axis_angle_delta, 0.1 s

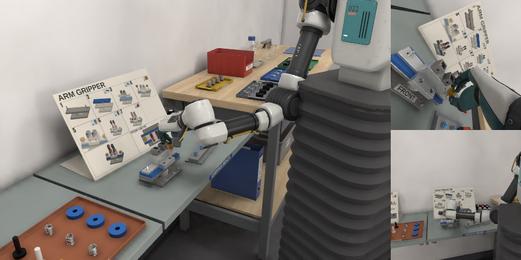R 459 -344 93, -28 -41 -87, 52 -83 22, 17, tips 15 31 124, 24 65 126, 6 60 124, -10 43 56, -22 42 51. Base. Camera 914 570 591, -47 -78 -41, -86 52 -1

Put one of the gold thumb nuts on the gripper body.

position: 0.0 0.1 -0.3; rotation: 0.64 0.76 -0.04 0.1; gripper: 0.2; thumb: 0.1 0.7 -0.1; index: -0.1 -0.6 -0.1; middle: 0.0 0.1 0.1; ring: 0.0 -0.1 0.1; little: 0.0 0.0 0.1
base: 0.0 0.0 0.0
